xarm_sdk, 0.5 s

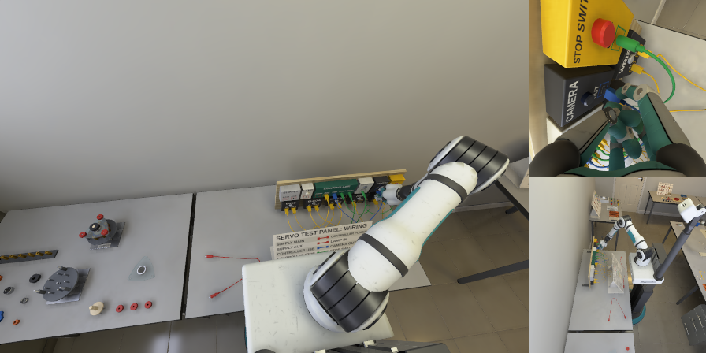R 476 -483 979, 51 -3 -86, -69 59 -43, 21, tips 0 32 88, 12 -7 145, -7 -8 126, -10 8 144, 18 4 103. Base. Camera 15 172 1875, 59 -9 -80, -14 -99 0
arm.set_servo_cartesian([475.6, -482.8, 978.8, -153.6, 16.1, -122.8])
arm.set_gripper_position(114)
arm.move_thumb(0.0, 31.9, 87.6)
arm.move_index(11.9, -7.3, 145.2)
arm.move_middle(-6.8, -8.1, 126.2)
arm.move_ring(-10.3, 8.4, 144.5)
arm.move_little(18.1, 3.9, 103.2)
base.move(0.0, 0.0, 0.0)

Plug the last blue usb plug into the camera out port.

arm.set_servo_cartesian([483.1, -482.7, 980.0, -153.6, 16.1, -122.8])
arm.set_gripper_position(113)
arm.move_thumb(0.0, 28.0, 99.9)
arm.move_index(-5.2, 2.4, 133.2)
arm.move_middle(-12.9, -17.5, 110.8)
arm.move_ring(4.6, -3.6, 132.1)
arm.move_little(19.9, 6.1, 92.9)
